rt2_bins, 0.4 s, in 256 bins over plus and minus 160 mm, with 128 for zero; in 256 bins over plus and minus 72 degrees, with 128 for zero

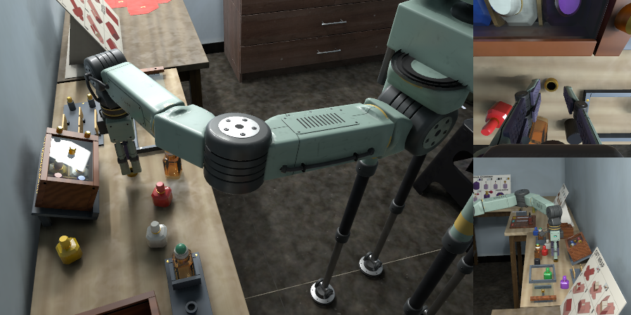R 665 -391 44, 0 0 -100, -29 -96 0, 40. Camera 804 322 699, -38 -62 -69, -85 52 0

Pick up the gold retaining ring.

0 129 128 120 128 128 128 177
